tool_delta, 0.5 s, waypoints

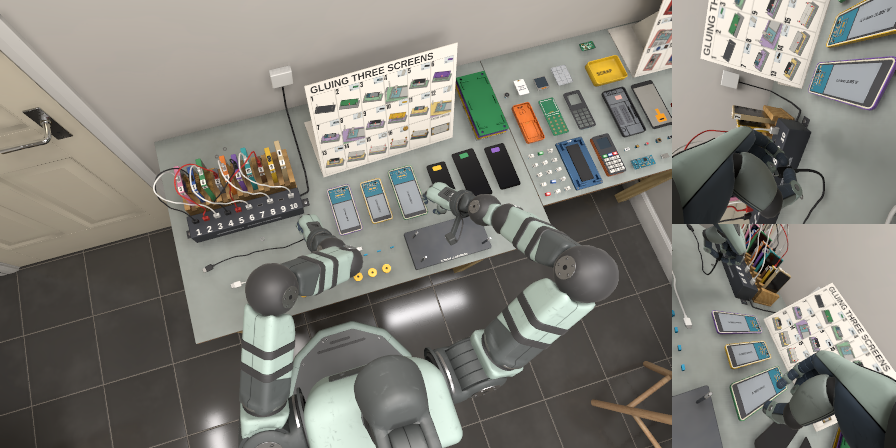R 272 1098 350, -1 100 0, -66 0 75, 11, tips 12 23 104, 13 56 105, 5 36 62, -8 34 55. L -55 1155 287, -35 93 -7, 20 0 -98, 1, tips 15 -29 90, 15 -48 91, 5 -36 57, -8 -35 50. Base. Camera 1253, 2 96 26, 100 -2 0

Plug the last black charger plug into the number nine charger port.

R500500500501500500501t500500500i500500500m500500501r500499500 L556497534502498505499t500497500i500503500m500500505r500501505 B500500500
